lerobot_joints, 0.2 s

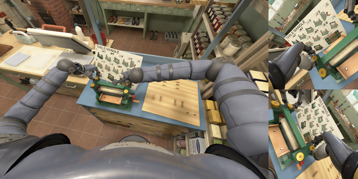R joints 78 16 -102 105 38 -67 78, 482 68 220, 0 0 -100, 90 43 0, 15, tips 14 32 123, 25 60 125, 5 63 125, -10 40 59, -21 40 53. L joints 19 52 -22 110 50 -67 11, 518 294 221, -1 0 -100, -94 34 1, 16, tips 16 -31 124, 24 -62 125, 6 -63 125, -10 -40 59, -21 -40 53. Torso joints 911. Base. Camera 118 5 748, 52 3 -85, 6 -100 0
{"right_j1.pos": 77.9, "right_j2.pos": 15.8, "right_j3.pos": -101.5, "right_j4.pos": 104.8, "right_j5.pos": 38.0, "right_j6.pos": -66.8, "right_j7.pos": 77.6, "right_grip.pos": 15, "right_thumb_x.pos": 14.2, "right_thumb_y.pos": 31.5, "right_thumb_z.pos": 123.5, "right_index_x.pos": 24.6, "right_index_y.pos": 59.8, "right_index_z.pos": 125.3, "right_middle_x.pos": 5.2, "right_middle_y.pos": 62.8, "right_middle_z.pos": 124.9, "right_ring_x.pos": -9.6, "right_ring_y.pos": 39.9, "right_ring_z.pos": 58.9, "right_little_x.pos": -21.1, "right_little_y.pos": 39.9, "right_little_z.pos": 53.3, "left_j1.pos": 18.9, "left_j2.pos": 52.4, "left_j3.pos": -22.4, "left_j4.pos": 110.3, "left_j5.pos": 49.9, "left_j6.pos": -66.5, "left_j7.pos": 11.5, "left_grip.pos": 17, "left_thumb_x.pos": 16.0, "left_thumb_y.pos": -31.3, "left_thumb_z.pos": 123.9, "left_index_x.pos": 23.9, "left_index_y.pos": -61.9, "left_index_z.pos": 125.5, "left_middle_x.pos": 6.1, "left_middle_y.pos": -62.9, "left_middle_z.pos": 125.1, "left_ring_x.pos": -9.7, "left_ring_y.pos": -39.9, "left_ring_z.pos": 58.8, "left_little_x.pos": -21.2, "left_little_y.pos": -39.9, "left_little_z.pos": 53.0, "t1.pos": 911.4, "forward.pos": 0.0, "left.pos": 0.0, "turn_left.pos": 0.0}

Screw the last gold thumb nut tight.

{"right_j1.pos": 74.5, "right_j2.pos": 9.5, "right_j3.pos": -98.4, "right_j4.pos": 102.0, "right_j5.pos": 35.7, "right_j6.pos": -85.9, "right_j7.pos": 96.6, "right_grip.pos": 0, "right_thumb_x.pos": 19.5, "right_thumb_y.pos": 63.2, "right_thumb_z.pos": 109.1, "right_index_x.pos": 20.5, "right_index_y.pos": 41.5, "right_index_z.pos": 117.3, "right_middle_x.pos": 5.2, "right_middle_y.pos": 46.5, "right_middle_z.pos": 117.5, "right_ring_x.pos": -9.6, "right_ring_y.pos": 40.9, "right_ring_z.pos": 57.3, "right_little_x.pos": -21.1, "right_little_y.pos": 40.9, "right_little_z.pos": 51.7, "left_j1.pos": 24.0, "left_j2.pos": 54.7, "left_j3.pos": -25.4, "left_j4.pos": 102.1, "left_j5.pos": 71.6, "left_j6.pos": -64.4, "left_j7.pos": -20.0, "left_grip.pos": 1, "left_thumb_x.pos": 18.9, "left_thumb_y.pos": -64.1, "left_thumb_z.pos": 108.9, "left_index_x.pos": 21.0, "left_index_y.pos": -44.0, "left_index_z.pos": 118.5, "left_middle_x.pos": 5.6, "left_middle_y.pos": -45.8, "left_middle_z.pos": 117.1, "left_ring_x.pos": -9.8, "left_ring_y.pos": -40.5, "left_ring_z.pos": 57.7, "left_little_x.pos": -21.0, "left_little_y.pos": -40.4, "left_little_z.pos": 51.7, "t1.pos": 910.9, "forward.pos": 0.0, "left.pos": 0.0, "turn_left.pos": 0.0}
